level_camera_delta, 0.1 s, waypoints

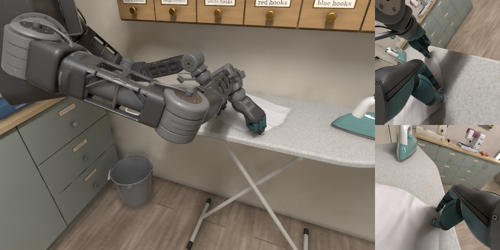R 224 511 725, 17 97 18, 65 3 -76, 8, tips 15 34 125, 15 70 126, 6 43 74, -10 41 66. L 98 512 858, 12 98 14, -72 -1 69, 2, tips 15 -33 125, 16 -57 125, 6 -43 75, -10 -41 66. Base. Camera 1407, -2 56 83, 100 4 0

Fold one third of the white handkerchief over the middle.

R494504504501500501493t500506500i500497500m501500500r500499500 L499504499501500500498t500493500i500506500m500500500r500500500 B500500500
